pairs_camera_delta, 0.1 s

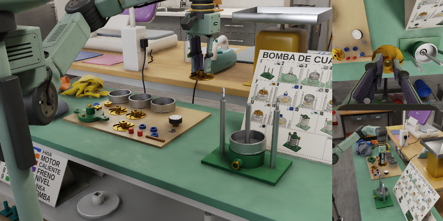R 103 -128 1012, 3 93 36, 76 21 -62, 21. Base. Camera 495, -4 -93 -36

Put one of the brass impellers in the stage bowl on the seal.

position x=+34 y=+6 z=-43 rotation rx=+0.0 ry=-1.1 rz=-1.2 grip=-6 | base forward=+0 left=+0 turn_left=+0.0
